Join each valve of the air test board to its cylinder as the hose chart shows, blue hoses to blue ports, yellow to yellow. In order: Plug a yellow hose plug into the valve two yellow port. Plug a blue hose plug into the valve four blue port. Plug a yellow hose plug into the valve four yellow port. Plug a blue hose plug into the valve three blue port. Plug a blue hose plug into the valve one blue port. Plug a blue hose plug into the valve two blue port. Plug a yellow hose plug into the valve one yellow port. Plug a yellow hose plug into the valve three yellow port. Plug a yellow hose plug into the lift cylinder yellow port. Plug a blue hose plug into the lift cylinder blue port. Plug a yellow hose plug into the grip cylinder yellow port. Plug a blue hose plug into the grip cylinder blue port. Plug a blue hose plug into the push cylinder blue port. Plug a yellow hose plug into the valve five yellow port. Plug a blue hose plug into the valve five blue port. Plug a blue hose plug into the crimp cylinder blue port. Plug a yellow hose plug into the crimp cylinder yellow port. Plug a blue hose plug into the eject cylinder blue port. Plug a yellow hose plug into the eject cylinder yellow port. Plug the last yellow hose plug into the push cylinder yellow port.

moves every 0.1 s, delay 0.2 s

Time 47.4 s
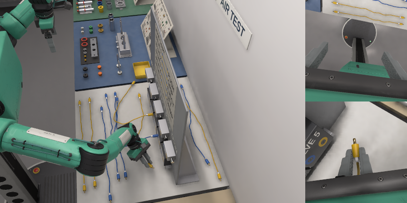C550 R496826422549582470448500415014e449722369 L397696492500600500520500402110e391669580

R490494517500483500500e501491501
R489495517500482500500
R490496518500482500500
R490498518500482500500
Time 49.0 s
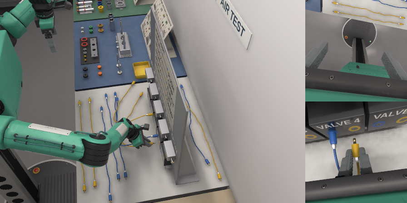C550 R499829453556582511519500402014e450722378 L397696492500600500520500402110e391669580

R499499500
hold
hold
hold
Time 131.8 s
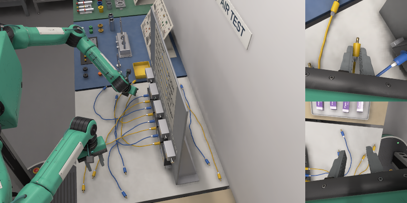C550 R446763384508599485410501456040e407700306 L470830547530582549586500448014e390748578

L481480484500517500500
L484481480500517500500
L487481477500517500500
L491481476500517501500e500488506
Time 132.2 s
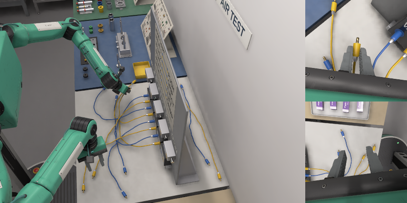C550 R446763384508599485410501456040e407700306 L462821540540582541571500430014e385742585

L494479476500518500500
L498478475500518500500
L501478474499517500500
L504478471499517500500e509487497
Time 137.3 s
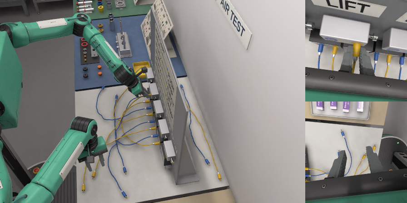C550 R446763384508599485410501456040e407700306 L495798510556582511520500402013e405728572

L498499500500500500515
hold
L498499501
hold
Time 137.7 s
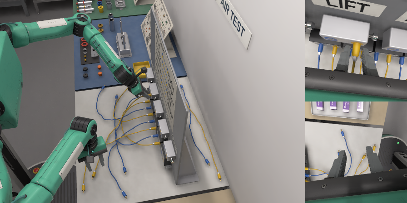C550 R446763383508599485410501456040e407700306 L495798510556582511520500402028e405728572

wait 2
L494494502
L487488504
L478483509500498500500
L472483514499494500500
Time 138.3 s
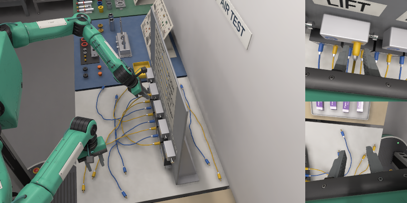C550 R446763383508599485410501456040e407700306 L493797510556582511520500402028e403727574

L470487518499489500500
L471492520499485501500e490497511
L474497520499482502500
L477500518499482501500
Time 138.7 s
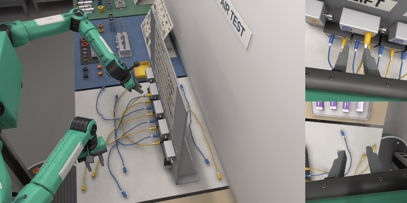C550 R446763384508599485410501456040e407700306 L482791516554582517530499405028e397726581

L478503518499482501500
L479502518499482501500
L479504517499482502500
L480505517499482501503e497504502
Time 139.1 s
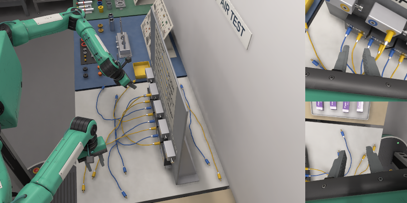C550 R446763383508599485410501456040e407700306 L473791523547583528554498416028e394727583

L482506517499482501500
L482506516499482501497
L482507515498482501500
L482509515498482501500
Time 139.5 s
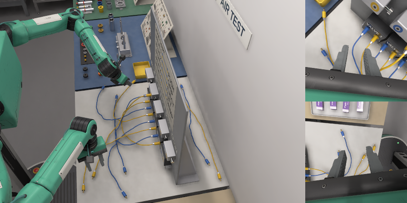C550 R446763384508599485410501456040e407700306 L465793530537585538574498433031e392730585

L482510515499482502500
L483512514499482502500e498507499
L483513512499482501500
L482514511499482501503
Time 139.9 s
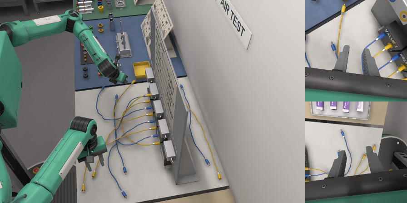C550 R446763384508599485410501456040e407700306 L458797536525586544589498454028e390733585

L482516511499482501500
L483519512499482501495
L483525511499482501500
L483530510498483501500e494515498
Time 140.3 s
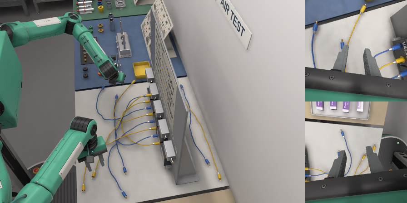C550 R446763383508599485410501456040e407700306 L451804540511587547598499479031e387738586

L485535507499489500500
L488537504500495500500
L491535500
L496530498
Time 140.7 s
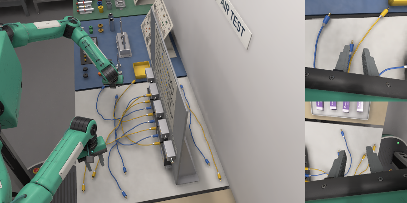C550 R446763384508599485410501456040e407700306 L445817544501588547600500498026e384745585

L498522498e502508493
L499515498
L499507499
L499502500
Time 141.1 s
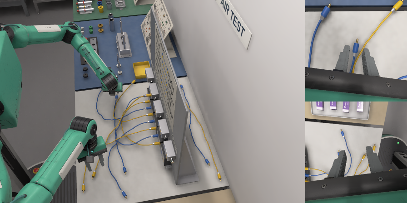C550 R446763384508599485410501456040e407700306 L444829543500588547600500499026e384749582

hold
hold
L500502505
L500506510499501500503
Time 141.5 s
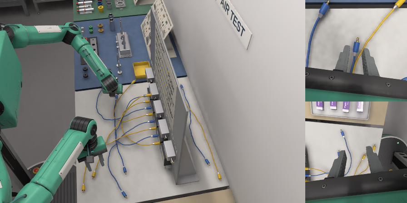C550 R446763384508599485410501456040e407700306 L444830543501588547600500499026e384750582

L500510512
L500513512500501500497
L500515509500501500500
L499515507
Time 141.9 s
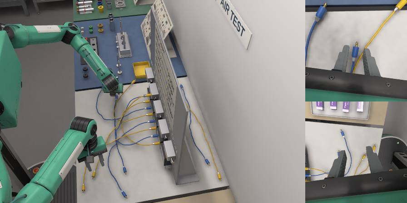C550 R446763384508599485410501456040e407700306 L444834547501588547600500498026e383750583

L500513504
L500511502
L500508500
L499506500
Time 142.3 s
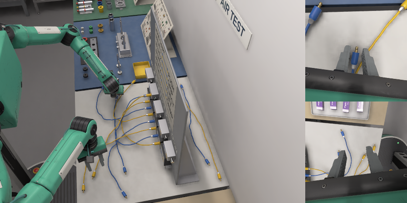C550 R446763384508599485410501456040e407700306 L445840549501588547600500497024e382753582

L498503499
L498502498e504499498
L499502495
L499503492
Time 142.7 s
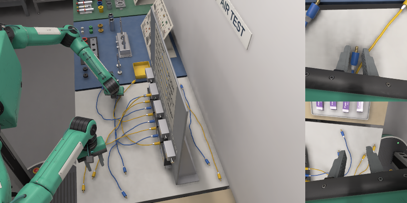C550 R446763384508599485410501456040e407700306 L445841549502588547600500497024e382753581

L498503490
L497503491499501500496
L498503493
L499503496499500501479
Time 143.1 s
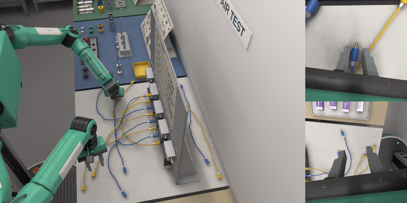C550 R446763384508599485410501456040e407700306 L445841546502588547600499497021e384754580

hold
hold
hold
hold
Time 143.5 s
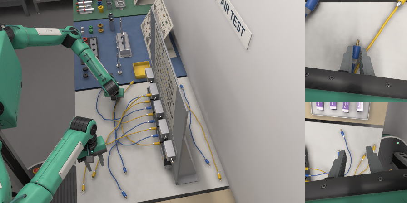C550 R446763384508599485410501456040e407700306 L445841546502588547600499498014e384754579

hold
L498501500
L498499501
L497499501
L495499501
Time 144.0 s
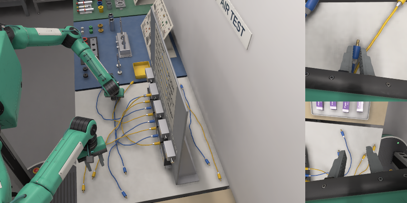C550 R446763384508599485410501456040e407700306 L445841546502588547600499497014e384754579

L492499500
L492498500
L493498500
L495499501
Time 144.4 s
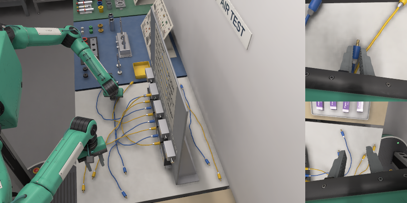C550 R446763384508599485410501456040e407700306 L443841546502589547600500497014e383754581

hold
L499499501500500500514
L499499501500500500507
hold
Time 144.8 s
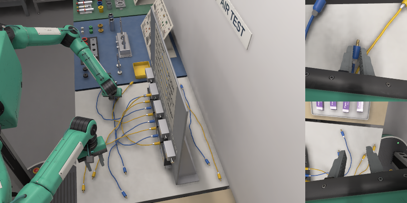C550 R446763384508599485410501456040e407700306 L442841546502589547600500497024e382754581

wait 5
L499500500
hold
hold
hold
L499500498
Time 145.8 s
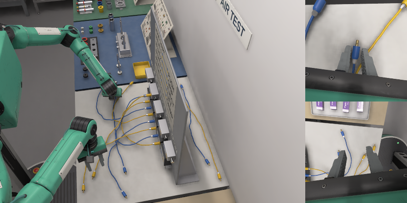C550 R446763384508599485410501456040e407700306 L442841546501588547600500497021e382754581

L498501497501499500500
L497502498
L497503500
hold
hold
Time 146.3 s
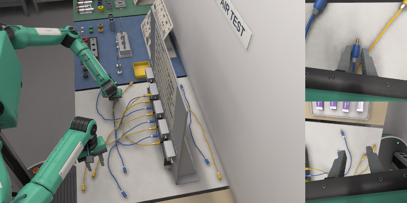C550 R446763384508599485410501456040e407700306 L442841545501588548600499498021e382754580

L498503500499500501479
hold
hold
hold
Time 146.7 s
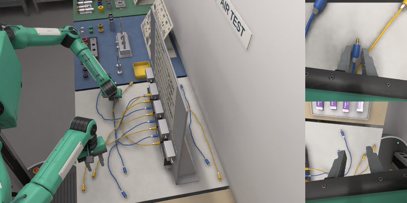C550 R446763383508599485410501456040e407700306 L442842545501588547600499499014e382754580

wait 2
L497503500
L496503500500500500514
L496503500500500500503
hold
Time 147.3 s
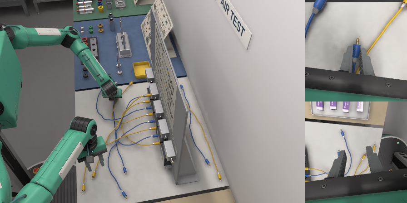C550 R446763383508599485410501456040e407700306 L441842545501588547600500499026e382755580

hold
L499500500500500500483
hold
hold
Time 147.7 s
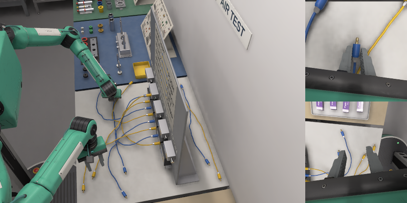C550 R446763383508599485410501456040e407700306 L441842545501588547600500499014e382755580

hold
L498495499
L497488498
L496481496500502500500e502491505
L496477493500504500500
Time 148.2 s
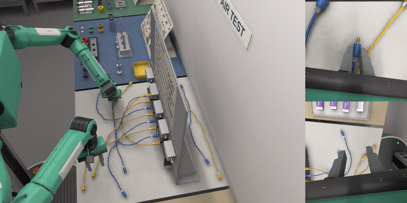C550 R446763384508599485410501456040e407700306 L441840544501588547600500498014e382754581

L497473490500509500500
L499471489500514500500
L501473489500517500500
L503476489500517500500e505485505
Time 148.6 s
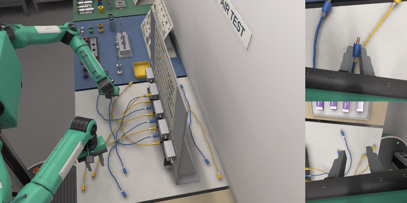C550 R446763384508599485410501456040e407700306 L440830540507588547599500486014e382749584

L505478488500518500500
L507480488500518500500
L508482488500518500500
L509484489500517500500
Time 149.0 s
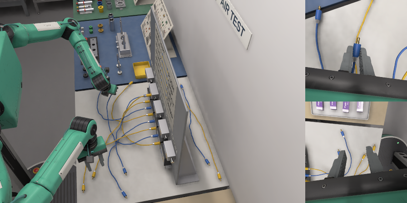C550 R446763384508599485410501456040e407700306 L442821535519588543592500461014e384744586

L509484490500517500500
L510483490500518500500e505485502
L512483490500518500500
L513485490500517500500
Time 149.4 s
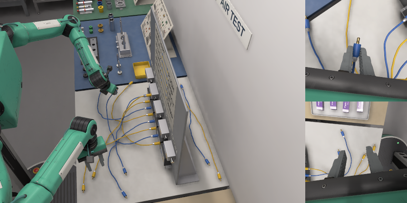C550 R446763384508599485410501456040e407700306 L447814531529588538579500439014e385739587

L513486491500517500500
L514485491500518500500
L515486490500518500500
L517486490500518500500e506487500
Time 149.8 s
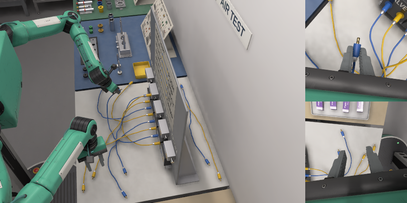C550 R446763384508599485410501456040e407700306 L453808527537588529561500421014e386734588

L519486490499518499500
L520486491499517499500
L522487492500517500500
L525488492500517500500
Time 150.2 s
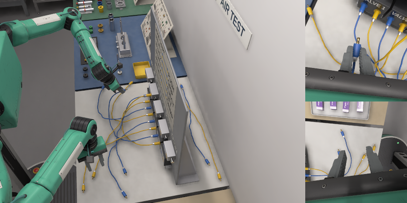C550 R446763384508599485410501456040e407700306 L461803523544588518539500408014e388729588

L528489494500514500500e511489493
L530491497500509500500
L529494499500504500500
L528497501
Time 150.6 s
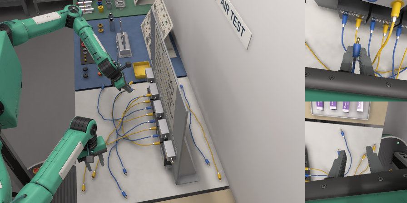C550 R446763384508599485410501456040e407700306 L473799520546588510520500402014e392725586

L523500503
L518501503e509499491
L513500502
L509499502
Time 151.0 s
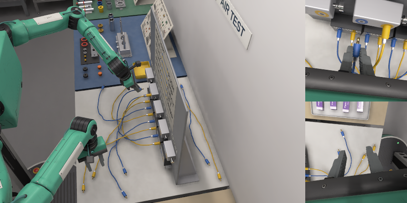C550 R446763384508599485410501456040e407700306 L483799521546588509519500402014e396725582

L504500502
hold
hold
hold
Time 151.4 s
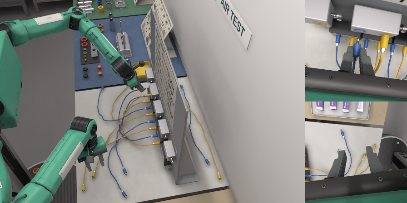C550 R446763384508599485410501456040e407700306 L486799522547588510519500402014e397725581

L501498501
L503497501499501500500
L504497501
L504498501
L504498501
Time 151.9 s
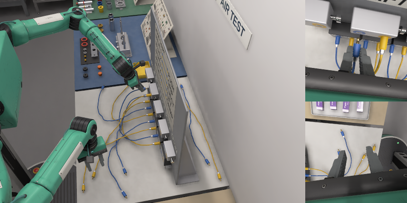C550 R446763383508599485410501456040e407700306 L488798522547588508519500402014e398725581

L505498501
L505498501
L504499501
L502499501500500499500
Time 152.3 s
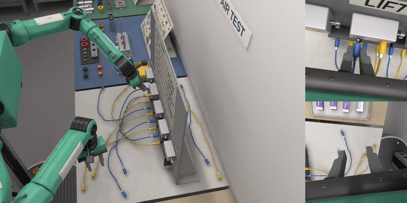C550 R446763384508599485410501456040e407700306 L490798522546588509519500402014e399725579

hold
hold
L503499501
L506499501
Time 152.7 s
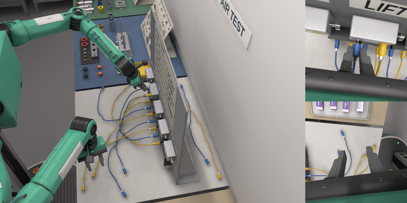C550 R446763384508599485410501456040e407700306 L490798522547588509519500402014e399725579

L507499501
L507499501
L508499501
L509499501
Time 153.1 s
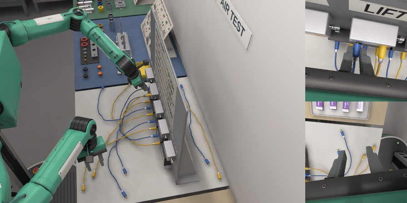C550 R446763384508599485410501456040e407700306 L492798523546588509519500402014e400725578

L507499501
hold
L503499501
L501499500
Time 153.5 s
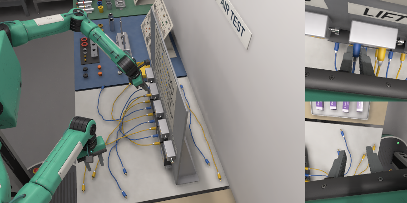C550 R446763384508599485410501456040e407700306 L493798523546589509519500402014e400725578

L498499499
L497499499
L496499499
hold
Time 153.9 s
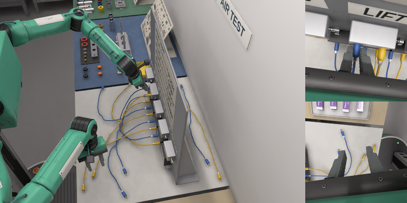C550 R447763384508599485410501456040e407700306 L493798523547588509519500402014e400725578

hold
L497499498500500500515
hold
hold
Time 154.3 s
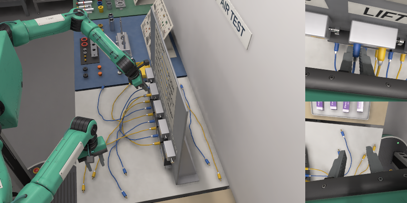C550 R446763384508599485410501456040e407700306 L492798522547588509519500402026e400725578

hold
hold
hold
L498499501
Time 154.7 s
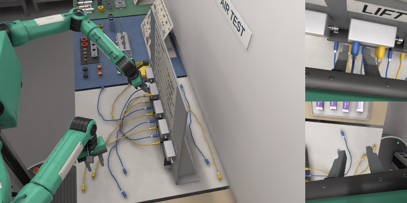C550 R446763383508599485410501456040e407700306 L492798522547588509519500402029e400725578

hold
hold
hold
L495493501e500494502
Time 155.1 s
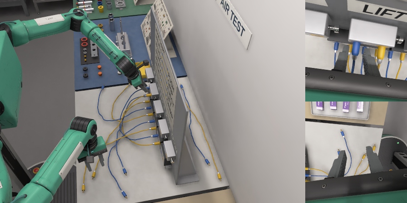C550 R446763383508599485410501456040e407700306 L492798522547588509519500402029e399725579

L489486503
L481480509
L475478516500498500500
L472483527500493500500
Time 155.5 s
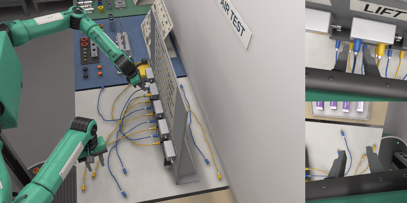C550 R446763383508599485410501456040e407700306 L488793524547588509519500402029e397722582

L472491535499488501500e477494522
L474502540499484501500
L477509541500482500500
L480515539500482500500e482505512
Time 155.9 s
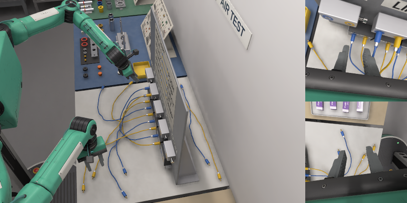C550 R446763384508599485410501456040e407700306 L477789537545588516534499406029e387720591

L483517537500482500504
L485519535500482500500
L487521533500482501500
L490523532500481501500
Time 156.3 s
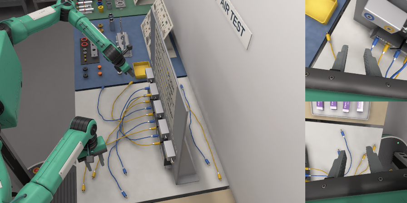C550 R446763384508599485410501456040e407700306 L469796552539588526557499418033e379722596

L493526529500482500500e500511498
L494532528500482500500
L495536527500483500500
L496538524500485500500
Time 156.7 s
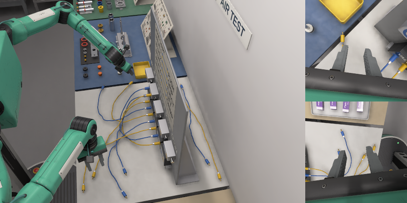C550 R446763384508599485410501456040e407700306 L466808565530588536577499436033e378727596

L497537520500489500500e506516491
L497533514501493500500
L497526507
L496520502
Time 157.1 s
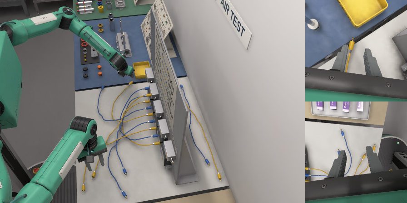C550 R446763384508599485410501456040e407700306 L465824573523588540587500450033e379734593

L497514501
L498507500
hold
L499499500
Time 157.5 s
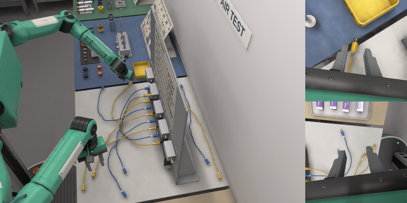C550 R446763384508599485410501456040e407700306 L464830574523588541587500450033e379738592

hold
L499500500500501500503
L499505502499503500500
L499512504499504500492
L500518504500505500500
